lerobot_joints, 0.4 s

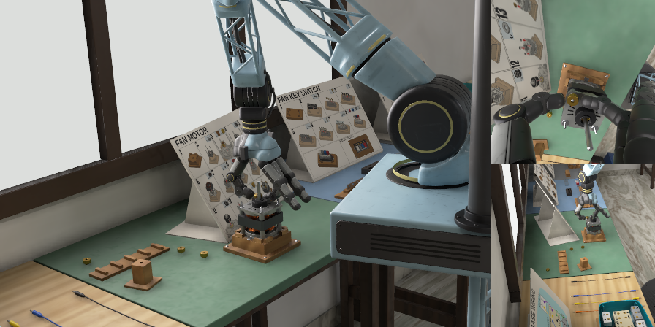R joints -1 46 -42 117 52 37 109, 550 -305 917, 0 0 -100, -100 9 0, 26, tips 0 -26 157, 30 119 162, 0 23 160, -30 121 161. Torso joints 580. Base. Camera -184 1257 1524, 42 -86 -29, -90 -42 -6
{"j1.pos": -1.0, "j2.pos": 46.0, "j3.pos": -41.5, "j4.pos": 117.0, "j5.pos": 52.2, "j6.pos": 37.2, "j7.pos": 109.0, "grip.pos": 17, "thumb_x.pos": 0.0, "thumb_y.pos": -26.1, "thumb_z.pos": 157.4, "index_x.pos": 30.3, "index_y.pos": 119.3, "index_z.pos": 161.7, "middle_x.pos": 0.0, "middle_y.pos": 23.2, "middle_z.pos": 160.1, "ring_x.pos": -30.3, "ring_y.pos": 120.8, "ring_z.pos": 160.6, "t1.pos": 580.4, "forward.pos": 0.0, "left.pos": 0.0, "turn_left.pos": 0.0}

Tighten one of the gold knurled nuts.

{"j1.pos": 5.7, "j2.pos": 42.5, "j3.pos": -32.6, "j4.pos": 116.9, "j5.pos": 42.7, "j6.pos": 32.7, "j7.pos": 76.2, "grip.pos": 17, "thumb_x.pos": 0.0, "thumb_y.pos": -25.9, "thumb_z.pos": 157.5, "index_x.pos": 30.3, "index_y.pos": 124.9, "index_z.pos": 157.3, "middle_x.pos": 0.0, "middle_y.pos": 23.6, "middle_z.pos": 159.9, "ring_x.pos": -30.3, "ring_y.pos": 124.8, "ring_z.pos": 157.0, "t1.pos": 580.4, "forward.pos": 0.2, "left.pos": 0.0, "turn_left.pos": 0.0}
